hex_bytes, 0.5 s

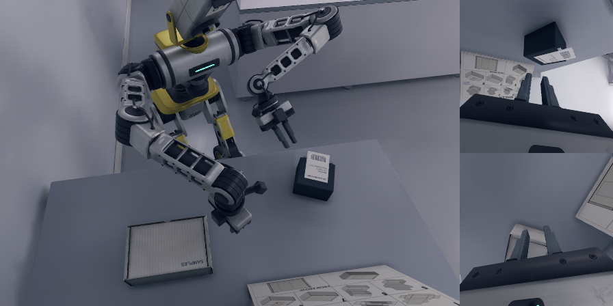R 7 738 284, 0 100 0, 65 0 -76, 30. L 202 723 551, 52 59 -62, 83 -16 54, 20. Base. Camera 887, 1 82 57, 100 -1 0

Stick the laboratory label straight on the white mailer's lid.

7EC7F5804800800800BA07FA7F5800800800800D117397F6905
